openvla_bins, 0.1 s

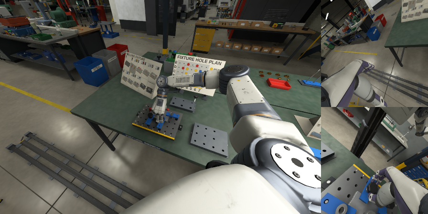R 7 70 673, 1 68 73, -30 70 -65, 27, tips 15 26 124, 24 68 125, 6 67 125, -10 41 58, -21 41 52. L -579 174 218, 0 69 73, 47 64 -61, 96, tips 15 12 123, 21 -106 124, 4 -106 125, -13 -107 122, -28 -104 102. Base. Head -28 47. Camera 1494, 0 -69 -73

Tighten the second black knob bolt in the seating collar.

128 128 128 128 157 157 31 128 127 129 128 129 128 128 129 129 128 128 128 128 128 128 128 128 128 128 128 128 255 128 128 128 128 128 128 128 128 128 128 128 128 128 128 128 128 128 128 128 128
